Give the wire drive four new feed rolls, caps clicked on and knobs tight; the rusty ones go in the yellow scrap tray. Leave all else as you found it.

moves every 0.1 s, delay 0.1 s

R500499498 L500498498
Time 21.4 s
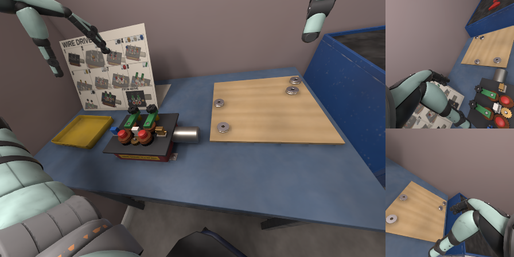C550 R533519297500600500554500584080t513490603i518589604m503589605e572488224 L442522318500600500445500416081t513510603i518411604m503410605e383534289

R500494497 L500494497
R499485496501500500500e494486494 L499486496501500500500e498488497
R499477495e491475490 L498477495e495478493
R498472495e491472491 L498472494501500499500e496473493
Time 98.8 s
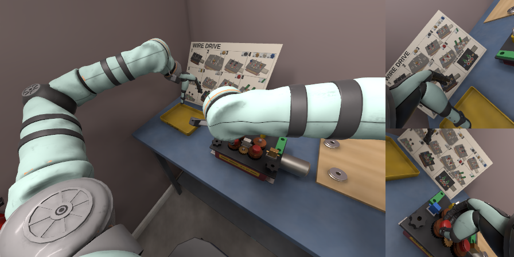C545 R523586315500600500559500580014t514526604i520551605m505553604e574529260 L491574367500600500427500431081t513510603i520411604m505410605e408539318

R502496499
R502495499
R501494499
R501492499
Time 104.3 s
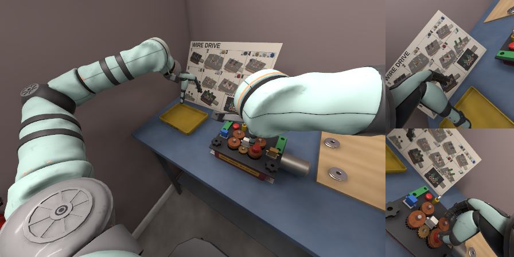C546 R535579308500600501559499580031t513517604i520561605m505561605e585524252 L490574367500600500427500431081t513510603i520411604m505410605e407539318

R501513493e503511503
R500511498e500509504
R500508498e500507503
R500504498e501506502
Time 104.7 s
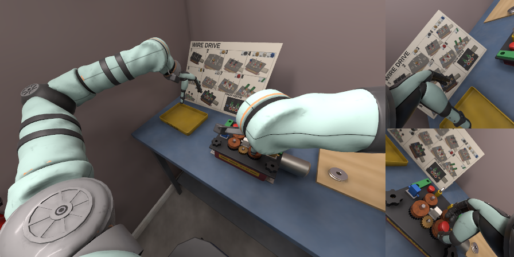C546 R535585305500600500560500580031t513517604i520561605m505561605e587527252 L490574367500600500427500431081t513510603i520411604m505410605e407539318

Re499504502
hold
hold
hold
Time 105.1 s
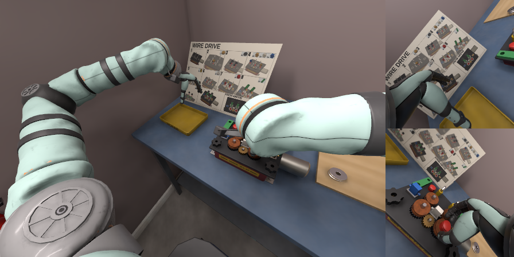C545 R536586306500600500560500580031t513517604i520561605m505561605e587528252 L490574367500600500427500431081t513510603i520411604m505410605e407539318

hold
Rt500505500i500496500m500495500
R501498498t500511500i500491500m500489500
Rt500511500i500490500m500489500
Rt500502500i499500501m500500499
Rt501509497i499500499m500500498
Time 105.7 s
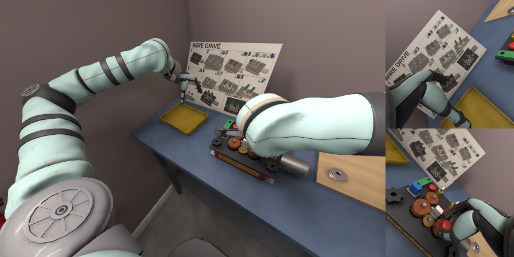C546 R536586305500600500560500580018t513523605i520554605m505553605e587528252 L490574367500600500427500431081t513510603i520411604m505410605e408539318

Rt501517494i498496498m499495497
Rt502521492i499492497m499492497
hold
Rt502522492i499491498m500491497
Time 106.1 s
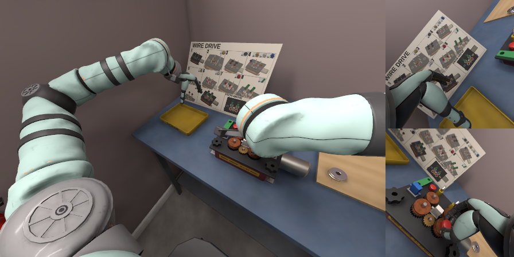C545 R536586305500600500560500580015t514526604i520553604m505553604e587528252 L491574367500600500427500431081t513510603i520411604m505410605e408539318

hold
Rt501521492
hold
R501498499
R501496499
R502495499
R502494499
R501492499
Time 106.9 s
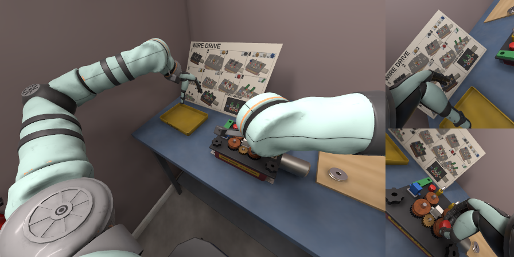C546 R536585305500600500560500580014t514525604i520552605m505552604e587528252 L491574367500600500427500431081t513510603i520411604m505410605e408539318

R501491499
R501492499
R500491499t500518494i499494498
R500489498t500514495i499496498m500493497
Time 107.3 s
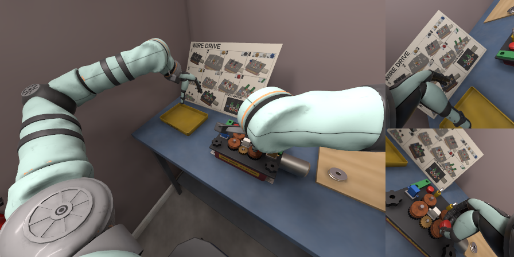C545 R536583306500600500560500580014t514526604i520552605m505553605e587526252 L491574367500600500427500431081t513510603i520411604m505410605e408539318

R500488498t500514496
R500490498
hold
hold
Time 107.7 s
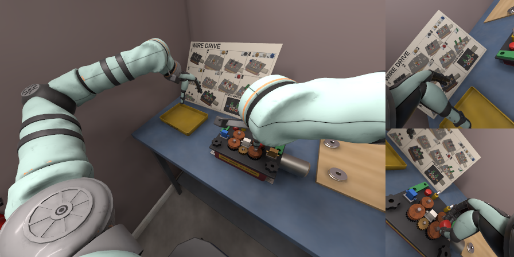C546 R536579305500600500560500580015t513526604i519553604m505554605e587523250 L490574367500600500427500431081t513510603i520411604m505410605e408539318

hold
R503495500t499513496i500495499
R506492502t499512496m500493497
R512493507i500496499m500494497
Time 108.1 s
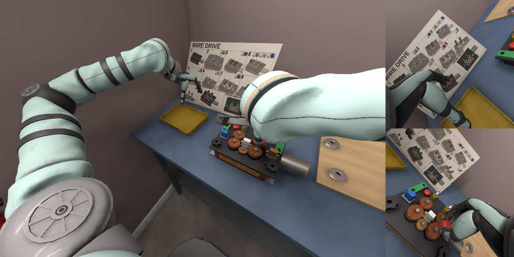C546 R537577306500600500560500580015t513526604i520553604m505554605e587523250 L490574367500600500427500431081t513510603i520411604m505410605e407539318

R519495511t500511496e509513499
R526498516500501500500
R529503518
R525508515500500500500
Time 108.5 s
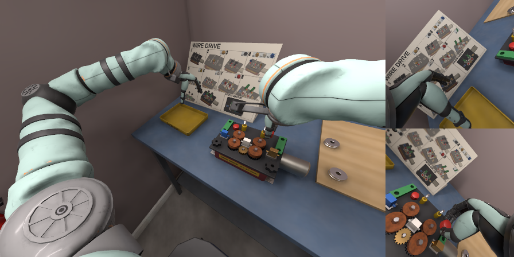C546 R546577312500600500560500580015t513526604i520553605m506554604e591527249 L490574367500600500427500431081t513510603i520411604m505410605e407539318

R518512510t501513496i499495499m499492497
R509517505t501514496
R503521500m499491497
R500520498t501514496i499494498
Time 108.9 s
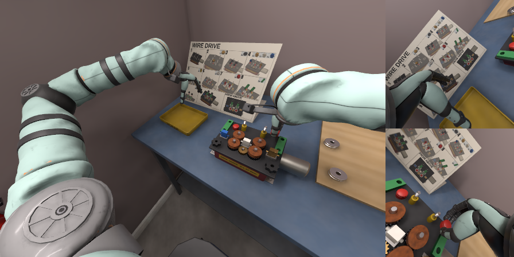C546 R552584317500600499560501580014t513526604i520553605m505554604e595534248 L490574367500600500427500431081t513510603i520411604m505410605e407539318

R500516498
R500512498
R500507499
hold
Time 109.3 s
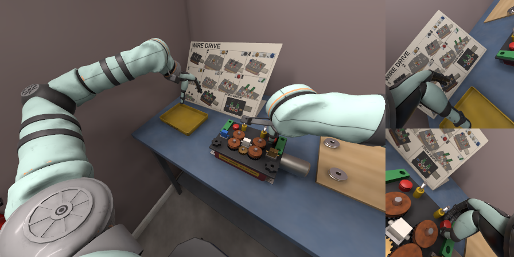C546 R552591316500600499560500580014t513526604i520552605m505554605e596538249 L490574367500600500427500431081t513510603i520411604m505410605e407539318

R500500498
Rt501517494i499494498m500490496
hold
Rt501513496i499496499m500493497 Lt500498501i500505501m500503500
Rt500504499i500499500m500497499 Lt500492501i500511501m500508500
Rt500499500i500501500m500501500 Lt500488501i500514501m500512500
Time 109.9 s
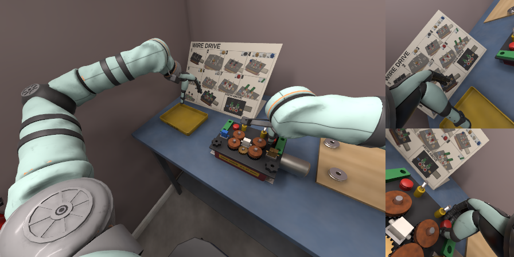C546 R552591316500600500560500580014t513526604i520552605m505553604e596539250 L490574367500600500427500431081t513510604i520414605m505412605e407539318

Rt500499500i500501500m500501500 Lt500488501i500512500m500512500
Rt500498500i500502500m500502500 Li500511500m500512500
Rt500498500i500502500m500502500 Lt500495499i500504500m500511500
Rt500494500i500506500m500506500 Lt500497498i500504500m500505500
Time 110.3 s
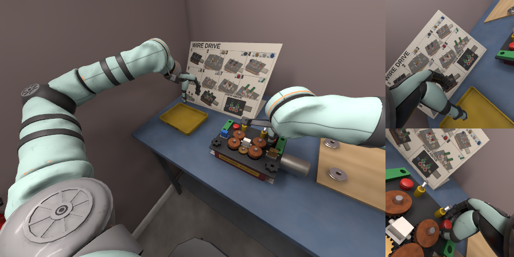C546 R552591316500600499560500580019t513524604i520554605m505556605e596539249 L490574367500600500427500431055t513496606i520430606m505427605e407539318

Rt500493500i500506500 Lt500493499m500504500
Rt500493500 Lt500491500i500507499m500506499
Rt500496500i500503500 Lt500499500i500501500m500501500
R500498499t500499500 Lt500495500i500502500m500502500
